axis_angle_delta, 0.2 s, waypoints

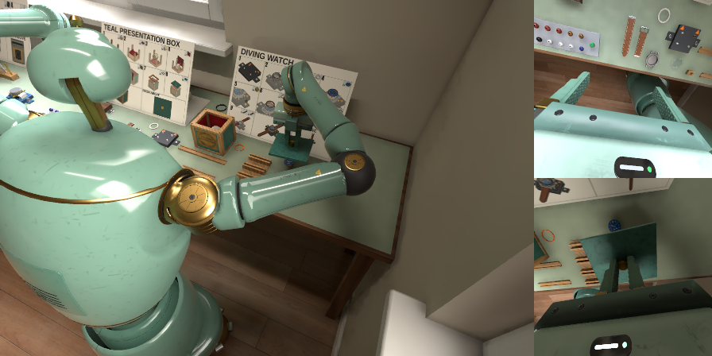R 522 -300 142, 0 -1 -100, 14 -99 1, 17. L 377 348 209, 0 0 -100, 0 -100 0, 110. Base. Camera -121 -505 749, 60 26 -76, 42 -91 2

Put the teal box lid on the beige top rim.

right position: 0.5 6.2 1.4; rotation: 0.26 0.21 -0.94 1.5; gripper: 0.0
left position: 0.0 0.0 0.0; rotation: -0.86 -0.50 0.09 0.1
base: 0.0 0.0 0.0
